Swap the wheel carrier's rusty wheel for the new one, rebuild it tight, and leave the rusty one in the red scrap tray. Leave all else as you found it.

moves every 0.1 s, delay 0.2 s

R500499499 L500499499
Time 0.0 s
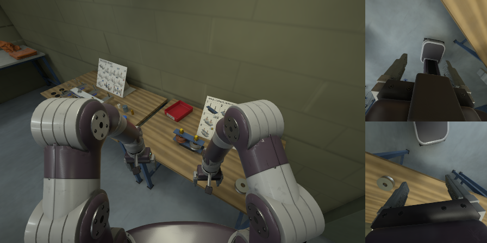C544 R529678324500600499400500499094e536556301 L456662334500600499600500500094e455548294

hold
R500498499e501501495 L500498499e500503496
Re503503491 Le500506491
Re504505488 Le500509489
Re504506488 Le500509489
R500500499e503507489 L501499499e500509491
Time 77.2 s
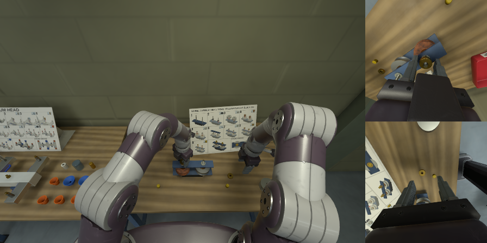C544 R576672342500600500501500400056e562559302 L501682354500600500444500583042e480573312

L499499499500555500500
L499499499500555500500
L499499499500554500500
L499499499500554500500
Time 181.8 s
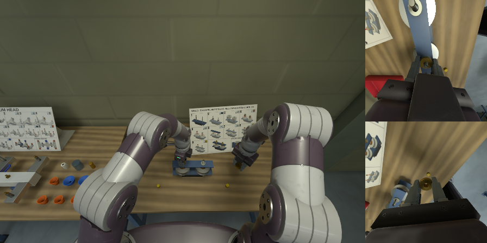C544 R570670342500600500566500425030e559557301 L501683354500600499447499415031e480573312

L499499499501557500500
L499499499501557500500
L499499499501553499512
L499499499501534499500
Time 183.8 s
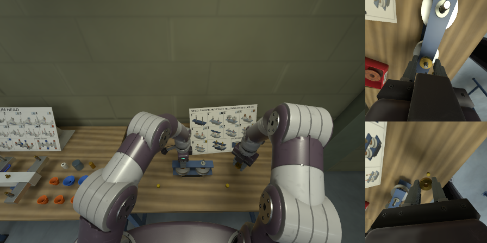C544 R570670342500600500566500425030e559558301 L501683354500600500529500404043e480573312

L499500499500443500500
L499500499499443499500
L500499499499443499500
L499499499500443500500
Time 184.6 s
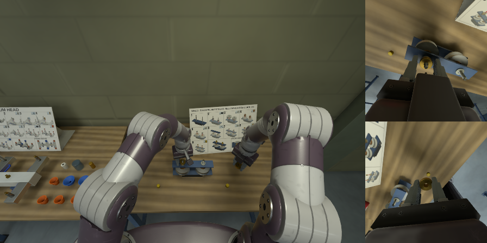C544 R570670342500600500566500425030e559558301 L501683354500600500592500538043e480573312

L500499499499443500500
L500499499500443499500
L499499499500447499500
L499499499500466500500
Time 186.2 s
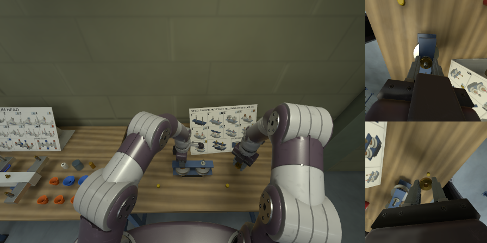C544 R570670342500600500566500425030e559557301 L501683354500600499530501595031e480573312

L499499499501549500500
L499499499501549500500
L499499499501549500500
L499499499501549500500
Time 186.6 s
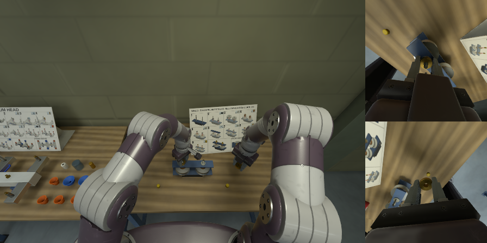C544 R570670342500600500566500425030e559557301 L501683354500600500585500553031e480573312

L499499499501548500500
L499499499500549500500
L499499499500549500500
L499499499500549500500
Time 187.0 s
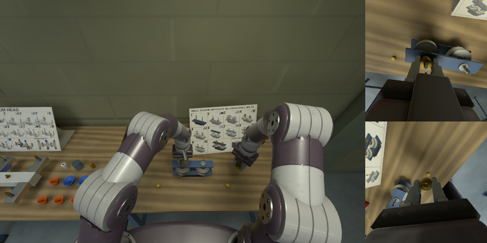C544 R570670342500600500566500425030e559557301 L501683354500600500599500484031e480573312

L499499499501549500500
L499499499501549500500
L499499499501549500500
L499499499501549500500
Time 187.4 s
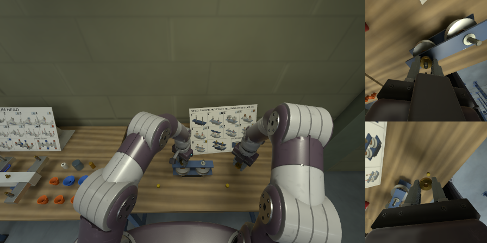C544 R570670342500600500566500425030e559557301 L501683354500600500564499423031e480574312

L499499499501548500500
L499499499501548501500
L499499499501549500500
L499499499501543500500
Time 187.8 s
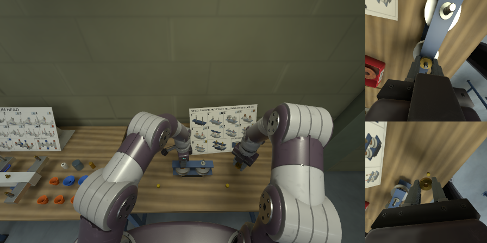C544 R570670342500600500566500425030e559557301 L501683354500600499499499400031e480574312

L499499499500481500500
hold
L499499499500483500500
hold
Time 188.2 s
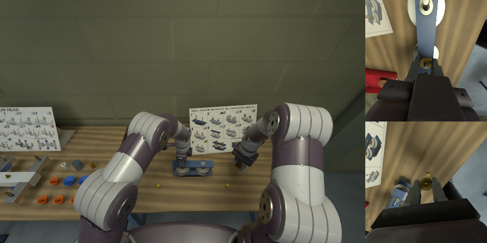C544 R570670342500600500566500425030e559558301 L501683354500600499497499400030e480574312

hold
L499499499500507500500
L499499499500513500500
L499499499500511500500
hold
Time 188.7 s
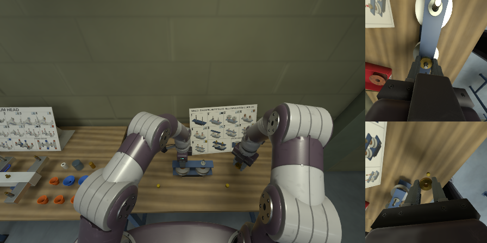C544 R570670342500600500566500425030e559558301 L501683354500600499493499400029e480574312

hold
L499499499500502500513
R497499499 L499499499501502500500
R489498502
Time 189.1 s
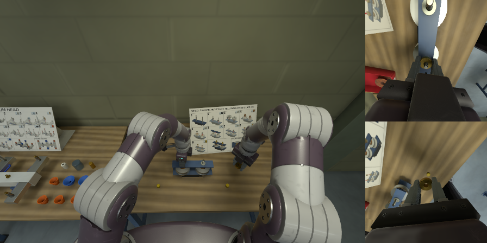C544 R570670342500600500566500425030e559558301 L501683354500600499487499401030e480574312

R479497505 L499497499
R465496510 L499484499
R453496513 L498471498500499500492
R447497514 L494471496500494500500
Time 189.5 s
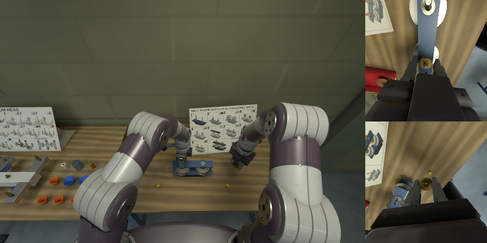C544 R564670344500600500566500425030e554557302 L501682354500600500485500401042e480572311

R445499514 L487480492500488500500
R446502515 L476495485499484500500
R451505514 L465510479499482500500
R464508510 L460522476500483500500
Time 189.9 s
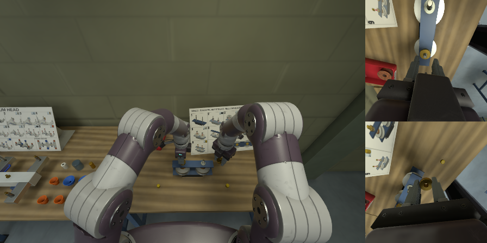C544 R543669350501600499566499425030e543560306 L497672352500600500497500400034e476565306

R478510506 L460530475500485500500
R490507502 L462535475500486501500
L464538477500485501500
L469541480500485501500
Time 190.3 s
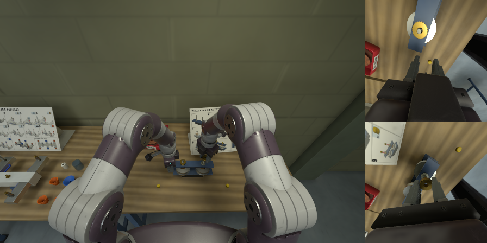C544 R530673354501600499566499425030e538564309 L481683342501600500521500402034e469567307

L474542484500485500500
L483535489500488500500
L492525494500491501500
L498512498
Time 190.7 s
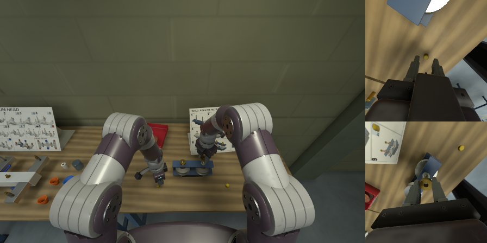C544 R529673354500600500566500425030e538564309 L469700335501600499542499409034e464577314

L500503499
L500499499501500500500
hold
hold
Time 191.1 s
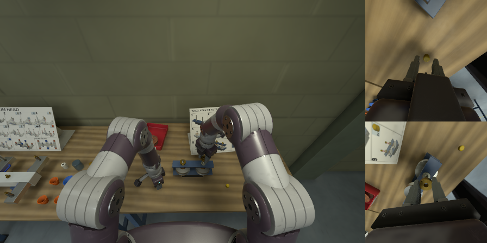C544 R529674354500600500566500425030e538564309 L468705334500600499547500412034e465580315

hold
hold
R501499499 L501500499
hold
hold
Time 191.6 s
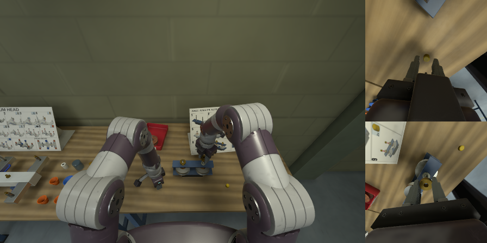C544 R529674354500600500566500425030e538564309 L468705334500600500547500412034e465580315

hold
L501508499
R500500499 L501516499
R500501499 L501514499
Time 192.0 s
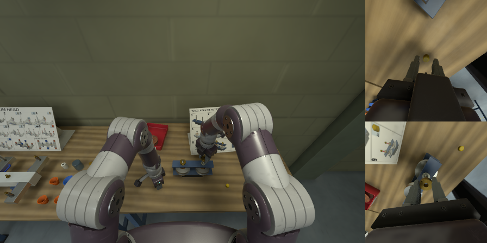C544 R530673355500600500566500425030e538564310 L468706334500600500547500412034e465581316

R500502499 L500506499500500500466
R500503499
R500505498
R500505498
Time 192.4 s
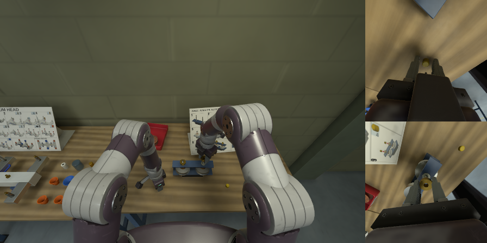C544 R530675354500600500566500425030e538564310 L469710334500600500547500412034e466584317

R500505499
hold
hold
hold
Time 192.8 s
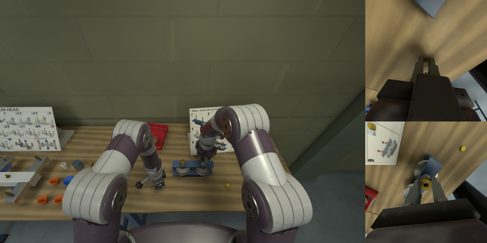C544 R530677354500600500566500425030e538566311 L469710334500600500547500412016e466584317

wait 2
R500505499 L500496500
R500511499 L500490500500499500500
R500511499 L499477499500494500500
R500506499501503500500 L498464498500488500500
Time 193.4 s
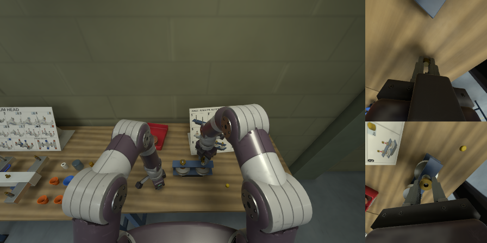C544 R530679354500600500566500425030e537567312 L469709334500600500547500412016e465583317

R500501499501521500500 L497453498500484500500
R500501499500541500500 L496447499499482500500
R500501499500551501500 L495446499499481500500
R500501499500553501500 L494449499499481500500
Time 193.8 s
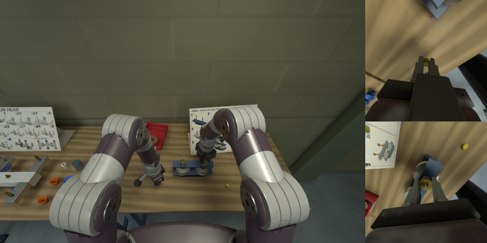C544 R530681355500600500549500413030e537568313 L468693334500600501562501421016e463568308

R500501499500553500500 L495458499499482500500
R500501499500554500500 L496469499499483500500
R500501499500554501500 L497482499499486500500
R500501499500554501500 L499491500499490500500
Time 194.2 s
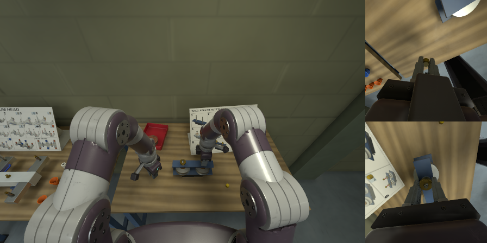C544 R530681355500600500476500403030e537568313 L465674334500600500580500441016e460556297

R500501499500554500500 L500497500500495500500
R500501499499553500500
R500501499499553501500 L500499499
R500501499500554501500
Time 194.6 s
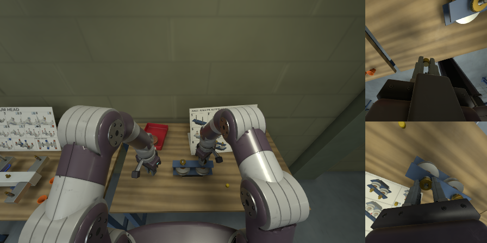C544 R530681355500600500415501448030e537568313 L465671334500600500587500451016e460555296

R500501499500554501500
R500501499500553501500
R500501499500553501500
R500501499500554501500
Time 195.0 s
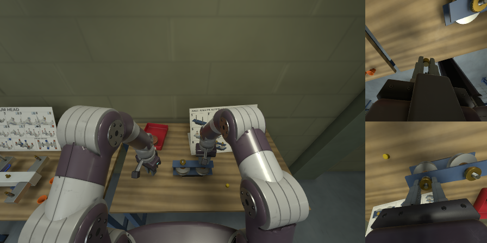C544 R530681355500600500402500522030e537568313 L465671334500600500587500451016e460555296

R500501499500554500500
R500501499500553500500
R500501499500553501500
R500501499500554501500
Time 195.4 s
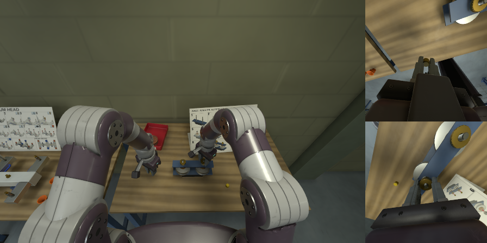C544 R530681355500600500446501584030e537568313 L465671334500600500587500451016e460555296

R500501499500554500500
R500501499500553500500
R500501499500553500500
R500501499500554500500
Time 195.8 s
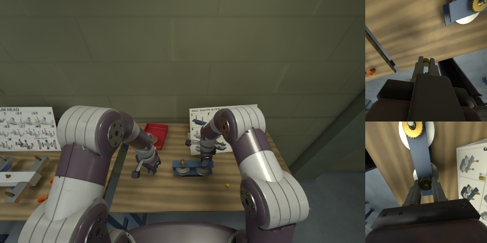C544 R530681355500600500520500598030e538568313 L465671334500600500587500451016e460555296

R500501499500554500500
R500501499500550500513
R500501499500532500500
R500501499500513500500
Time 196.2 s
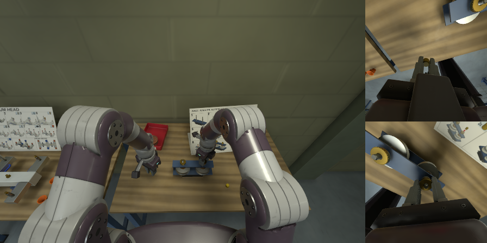C544 R530681355500600500582500557030e537568313 L465671334500600500587500451016e460555296

hold
hold
hold
R500499499500496500500
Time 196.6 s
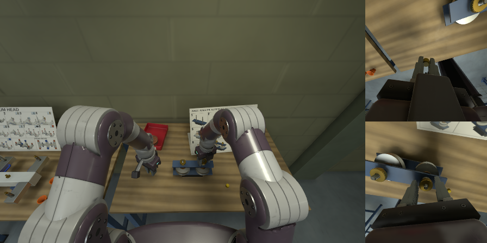C544 R530682354500600500592500540043e537569313 L465671334500600500587500451016e460555296

R500500499500477500500
R500500499500456500500
R500499499500445500500
R500498499501443500500
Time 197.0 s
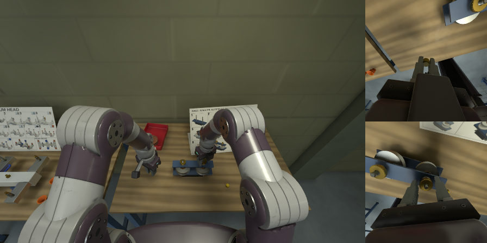C544 R530682354500600500581500559043e537569313 L465671334500600500587500451016e460555296

R500499499501442500500
R501499499500443500500
R501499499500443500500
R500499499500443500500
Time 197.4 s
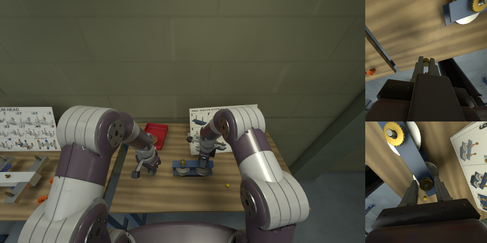C544 R530682354500600500511500599043e537568313 L465671334500600500587500451016e460555296

R500499499500443499500
R500499499500443499500
R500499499500443500500
R500499499500443500500
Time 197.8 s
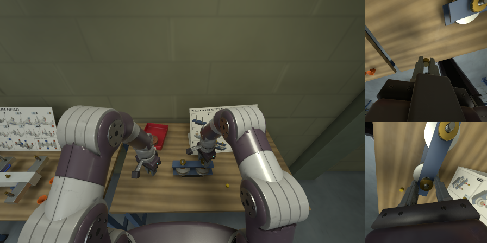C544 R530681354500600500434500575043e537568313 L465671334500600500587500451016e460555296

R500499499500443500500
R500499499500443500500
R500499499500443500500
R500499499501442499500
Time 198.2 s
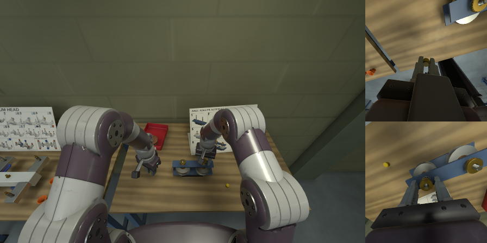C544 R530681354500600500400500501043e538568313 L465671334500600500587500451016e459555296

R500499499501443499500
R500499499500443500500
R500499499500443500500
R501499499500443500500
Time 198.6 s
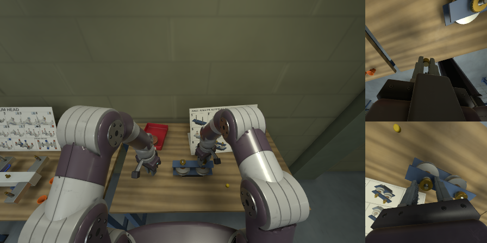C544 R530681354500600500432500427043e537568313 L465671334500600500587500451016e460555296

R501499499501443499500
R500499499501443499500
R500499499500443500500
R500499499500443500500
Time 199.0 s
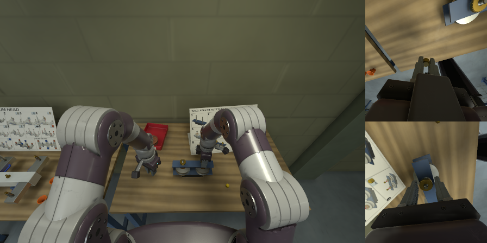C544 R530681354500600500509500400043e537568313 L465671334500600500587500451016e459555296

R500499499501443500500
R500499499501443500500
R500499499500443500500
R500499499500447499500
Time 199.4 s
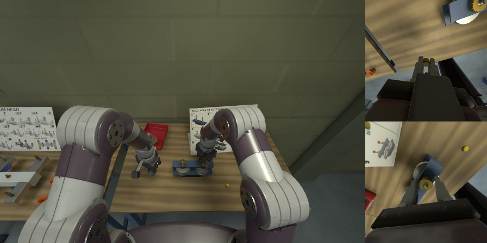C544 R530681354500600500580500440043e538568313 L465671334500600500587500451016e459555296

R500499499501466500500
R500499499501487500500
hold
hold
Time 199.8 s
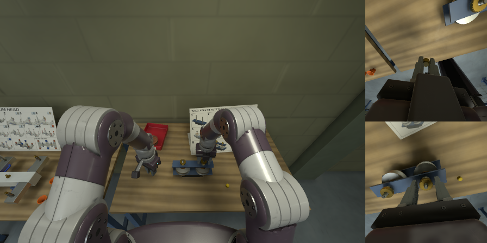C544 R530681354500600500600500497043e538568313 L465671334500600500587500451016e460555296

R500500499500501500460
R500500499500500500460
R500499500500500500469
hold
